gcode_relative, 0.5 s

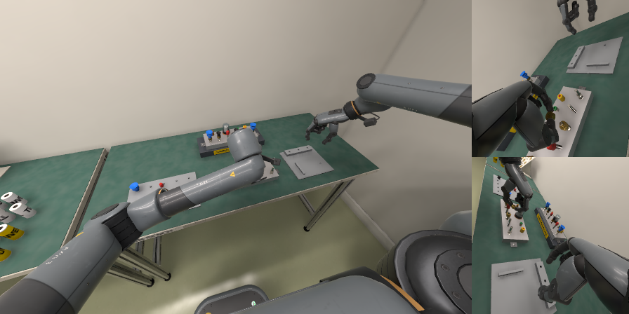R 541 -456 140, 2 3 -100, 67 74 4, 29, tips 17 15 123, 26 77 125, 6 44 75, -13 40 67. L 506 -179 89, 3 -2 -100, -87 50 -3, 5, tips 17 -30 108, 25 -58 109, 6 -45 64, -14 -42 57. Base. Head -14 45. Camera 129 -19 537, 69 -17 -71, -24 -97 0

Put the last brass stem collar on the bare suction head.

T2 G91 G1 X-2.4 Y-67.6 Z-18.1 A0.2 B-0.2 C-5.9 S0.0
